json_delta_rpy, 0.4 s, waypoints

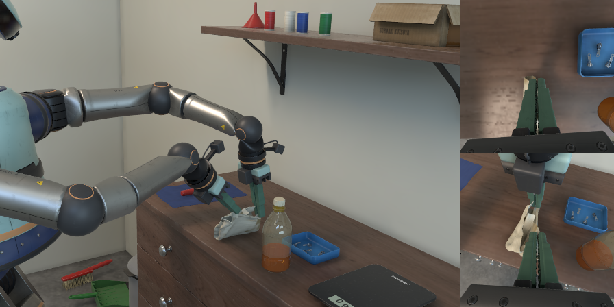R 526 233 105, 39 61 -69, 85 -53 0, 3. L 577 329 64, 14 16 -98, 75 -66 0, 2. Camera 727 -935 581, -17 95 -28, 98 19 3

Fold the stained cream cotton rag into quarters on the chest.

{"right": {"position": {"x": 0.0, "y": -1.7, "z": -1.9}, "grip": 0.05}, "left": {"position": {"x": 0.0, "y": 0.1, "z": -0.2}, "grip": 0.00}}
